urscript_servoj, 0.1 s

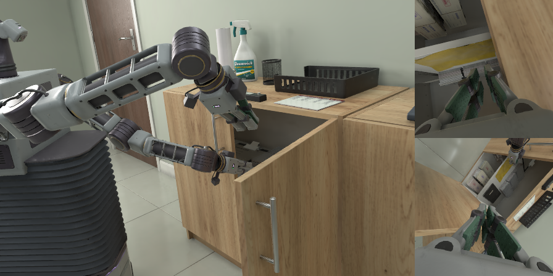R joints 96 30 -65 27 -79 85 -161, 827 -358 858, 38 53 -76, 22 75 63, 5. L joints 52 -9 -43 41 -35 -84 91, 796 128 533, 56 69 -46, -78 63 -2, 14. Torso joints 6. Camera 850 -1162 1091, -13 94 -31, 99 11 -11
servoj([1.6842, 0.5308, -1.1336, 0.4710, -1.3775, 1.4892, -2.8136]) # right
rq_move(244) # right
servoj([0.9016, -0.1533, -0.7481, 0.7238, -0.6131, -1.4712, 1.5871]) # left
rq_move(222) # left
set_torso([0.006])

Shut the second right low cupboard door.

rq_move(238) # right
servoj([0.8774, -0.1569, -0.7547, 0.7971, -0.6240, -1.5298, 1.5665]) # left
